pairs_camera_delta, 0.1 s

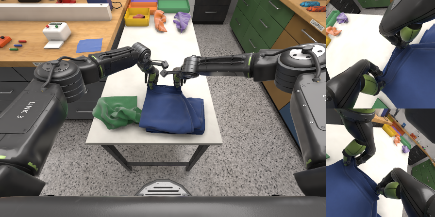R 71 -123 727, 0 57 82, -19 -81 56, 0, tips 13 44 125, 21 49 125, 3 48 126, -13 47 122, -27 49 109. L -58 -117 738, -12 78 62, -39 54 -75, 1, tips 16 -40 123, 22 -57 125, 4 -56 125, -12 -51 122, -27 -54 109. Base. Head 0 55. Camera 627, 0 -57 -82

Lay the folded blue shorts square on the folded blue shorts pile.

R: position x=-2 y=+14 z=-9 rotation rx=-0.1 ry=+1.1 rz=+1.6 grip=+1 thumb thumb_x=+2 thumb_y=-1 thumb_z=-1 index index_x=+0 index_y=+2 index_z=+0 middle middle_x=+1 middle_y=+3 middle_z=-1 ring ring_x=+0 ring_y=+4 ring_z=+0 little little_x=+0 little_y=+4 little_z=+0 | L: position x=+0 y=+0 z=+0 grip=-1 thumb thumb_x=+0 thumb_y=-10 thumb_z=-4 index index_x=-1 index_y=+8 index_z=-3 middle middle_x=+0 middle_y=+3 middle_z=-1 ring ring_x=+0 ring_y=+0 ring_z=+0 little little_x=+0 little_y=+0 little_z=+0 | base forward=+0 left=+0 turn_left=+0.0
